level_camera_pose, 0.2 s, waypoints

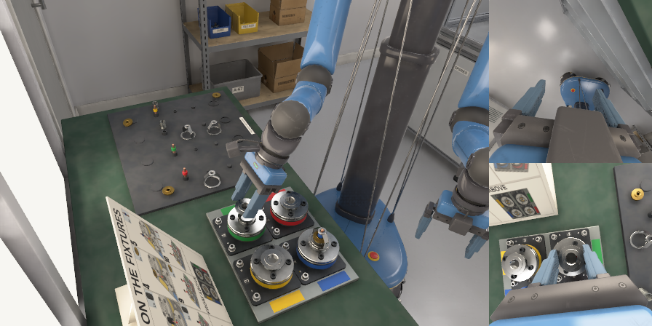R 14 606 545, -38 90 -19, -45 -1 89, 47. L 463 658 491, 0 100 0, -87 0 49, 94. Base. Camera 704, 2 66 75, 100 -2 0
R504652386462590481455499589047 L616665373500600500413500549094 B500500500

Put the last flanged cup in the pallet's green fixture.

R504652385462591481455500589037 L616664373
